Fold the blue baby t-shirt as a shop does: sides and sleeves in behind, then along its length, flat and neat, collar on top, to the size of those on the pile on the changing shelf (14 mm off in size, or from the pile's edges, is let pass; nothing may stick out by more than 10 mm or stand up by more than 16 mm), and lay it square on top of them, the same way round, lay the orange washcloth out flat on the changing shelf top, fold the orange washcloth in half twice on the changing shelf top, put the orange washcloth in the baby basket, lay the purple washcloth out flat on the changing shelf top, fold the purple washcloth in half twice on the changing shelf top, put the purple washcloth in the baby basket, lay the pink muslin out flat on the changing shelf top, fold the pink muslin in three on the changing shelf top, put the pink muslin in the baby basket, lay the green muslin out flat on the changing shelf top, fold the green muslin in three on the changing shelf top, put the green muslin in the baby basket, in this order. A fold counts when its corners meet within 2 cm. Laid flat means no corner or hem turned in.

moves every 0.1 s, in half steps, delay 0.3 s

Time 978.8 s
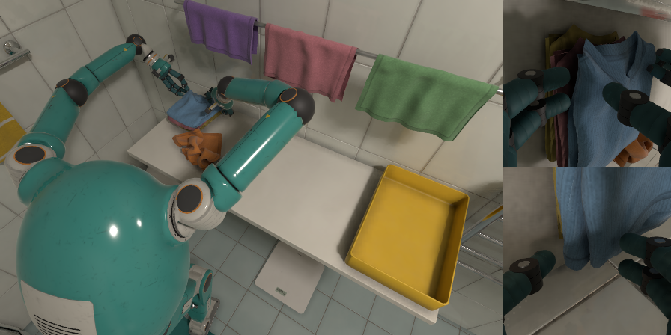C552 R465686472473577558431443544049t500466645i512533646m488533647e525616385 L429682491567570474560429463025t500521644i512479646m488479646e347649444

R492500503 Lt500506503i500496502m500496502
R492500503
R494500505 Lt500505501
R494500505 Lm500499500
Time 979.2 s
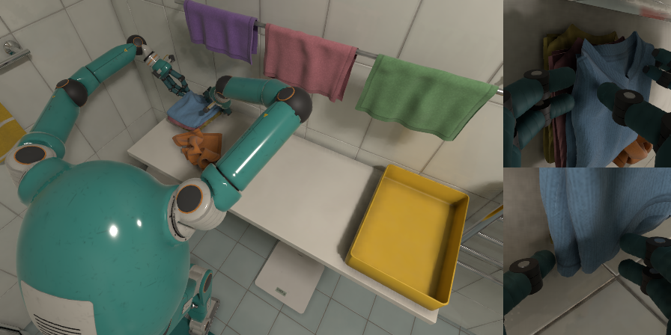C552 R462686473472577558431442544050t500466645i512533646m488533647e524616387 L429682490567570474560429463016t500516644i512483646m488483646e347649444

R492500503 Lt500501500
R494500502
R494500502
R494500505
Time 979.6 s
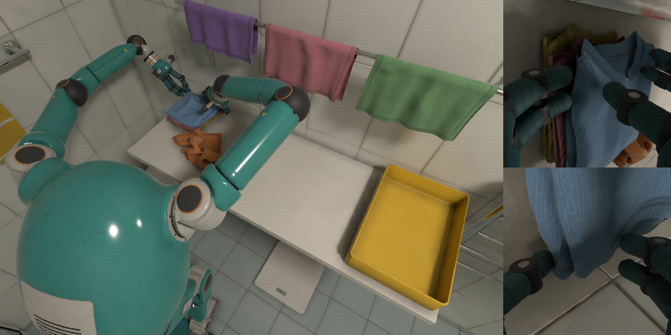C552 R461686474472577558431442544050t500466645i512533646m488533646e523616387 L429682490567570474560429463024t500521645i512481647m488480647e347649444

R494500505
R495500504
hold
hold
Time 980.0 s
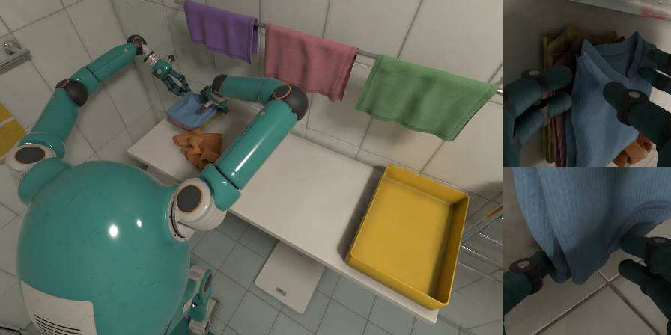C552 R460686475472577558431442544050t500466645i512533646m488533647e522616389 L429682490567570474560429463024t500521645i512481647m488480647e347649444

hold
R506500495
R514500492
R518500491
R516498488
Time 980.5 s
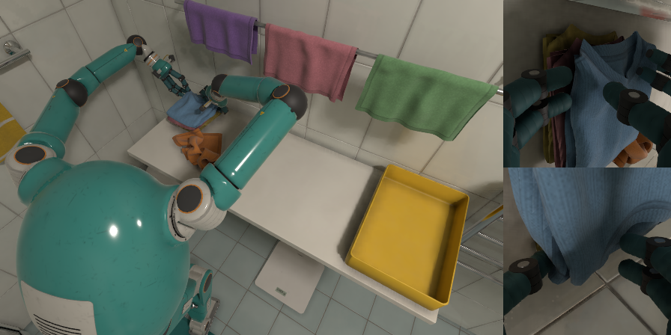C552 R459686475472577558431442544050t500466645i512533646m488533647e521616389 L429682490567570474560429463024t500521645i512481647m488480647e347649444

R511494481498500497500
R504490473498500494500
R496488463498500494500e502476483 L500500500
R492486458496500495500
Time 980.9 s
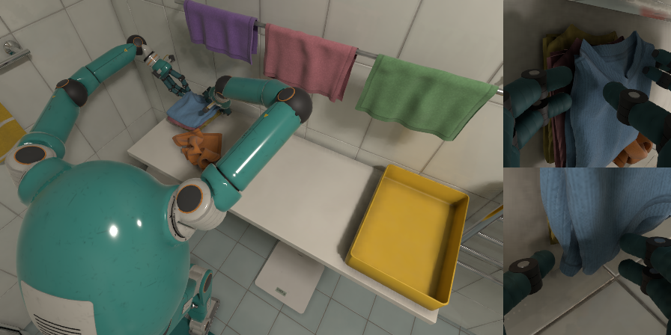C552 R463686472473577557431443544050t500466645i512533646m488533646e525616386 L429682490567570474560429463024t500521645i512481647m488480647e347649444

R493490469496500495500
hold
R500500500
hold
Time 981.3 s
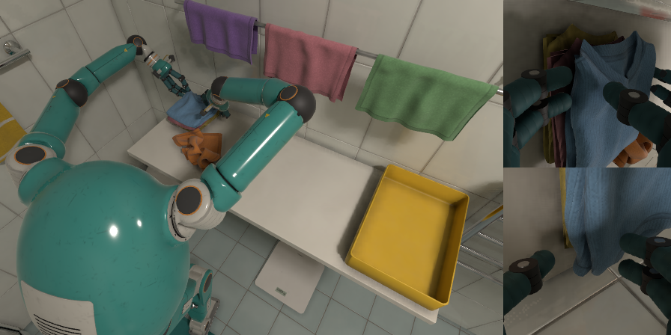C552 R462683464476579556428447545050t500466645i512533646m488533646e525612382 L429682490567570474560429463024t500521645i512481647m488480647e347649444

R498500501
R494508505502500503500
R489514512502500506500
R487516513503500508500
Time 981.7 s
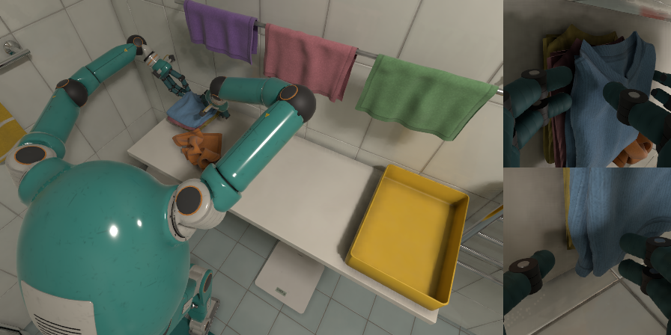C552 R462683464476580555428447545050t500466645i512533646m488533646e525612382 L429682490567570474560429463024t500521645i512481647m488480647e347649444

R487512510504500505500
R488506507502500503500
R489502509501500502500
R491502507
